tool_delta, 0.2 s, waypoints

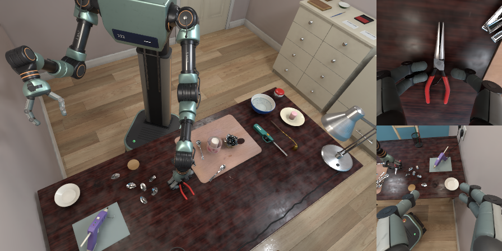R -489 728 564, 37 71 -60, -86 0 -52, 80, tips 0 -49 146, 12 48 147, -12 48 147. L 37 1081 458, 0 100 0, 84 0 55, 41, tips 0 30 130, 12 -29 130, -12 -29 130. Camera 1830, 5 80 60, 100 -7 0

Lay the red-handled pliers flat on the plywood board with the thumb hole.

R500500501500500500501t500499500i500500501m500500500 L500500501500500499489t500495500i500506500m500506500
